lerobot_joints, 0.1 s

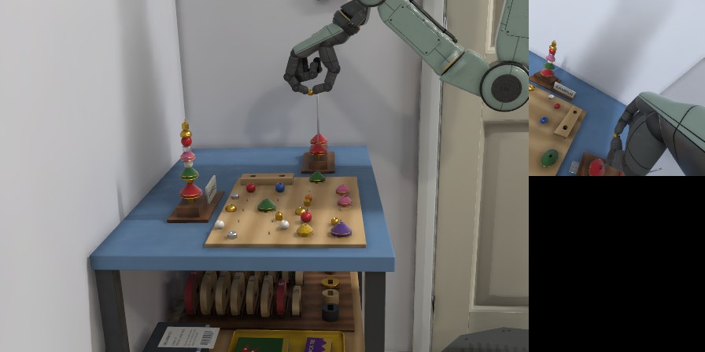R joints 2 2 131 1 -92 0, 546 7 947, 6 1 -100, 100 -3 6, 1, tips 22 41 129, 25 68 131, 8 54 78, -13 51 69. Torso joints 655. Base. Camera 276 1308 1155, 27 -92 -29, -96 -27 -4
{"j1.pos": 1.9, "j2.pos": 2.0, "j3.pos": 130.9, "j4.pos": 0.6, "j5.pos": -92.2, "j6.pos": 0.5, "grip.pos": 1, "thumb_x.pos": 22.1, "thumb_y.pos": 40.6, "thumb_z.pos": 128.9, "index_x.pos": 24.8, "index_y.pos": 68.0, "index_z.pos": 131.2, "middle_x.pos": 8.0, "middle_y.pos": 53.6, "middle_z.pos": 77.8, "ring_x.pos": -13.4, "ring_y.pos": 51.2, "ring_z.pos": 69.0, "t1.pos": 654.8, "forward.pos": 0.0, "left.pos": 0.0, "turn_left.pos": 0.0}

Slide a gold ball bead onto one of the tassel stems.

{"j1.pos": 7.9, "j2.pos": 3.3, "j3.pos": 130.7, "j4.pos": 0.4, "j5.pos": -93.4, "j6.pos": -0.4, "grip.pos": 0, "thumb_x.pos": 22.5, "thumb_y.pos": 45.6, "thumb_z.pos": 126.9, "index_x.pos": 25.7, "index_y.pos": 63.1, "index_z.pos": 128.4, "middle_x.pos": 7.9, "middle_y.pos": 53.7, "middle_z.pos": 77.8, "ring_x.pos": -13.4, "ring_y.pos": 51.2, "ring_z.pos": 68.9, "t1.pos": 654.7, "forward.pos": 0.1, "left.pos": 0.0, "turn_left.pos": 0.0}
